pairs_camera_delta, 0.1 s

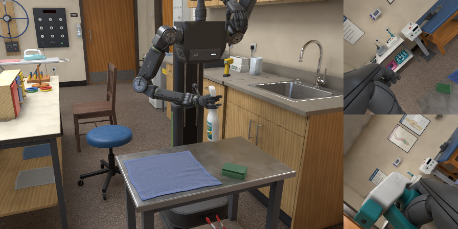R 240 -85 1428, 96 -12 -24, -21 25 -94, 0, tips 14 38 102, 19 45 104, 3 26 86, -11 96 100, -26 92 83. L 259 -368 1232, 0 95 32, -35 -30 89, 81, tips 13 10 103, 18 -89 104, 3 -90 105, -11 -90 102, -24 -88 86. Camera 1420, 0 -95 -32

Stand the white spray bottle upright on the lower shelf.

R: position x=-45 y=-15 z=+21 rotation rx=-0.1 ry=+3.3 rz=+1.3 thumb thumb_x=+3 thumb_y=+11 thumb_z=-4 index index_x=-1 index_y=-6 index_z=-2 middle middle_x=+0 middle_y=-2 middle_z=-2 ring ring_x=+0 ring_y=-1 ring_z=-1 little little_x=+0 little_y=+1 little_z=+0 | L: position x=+0 y=+0 z=+0 rotation rx=-0.1 ry=+0.0 rz=+0.0
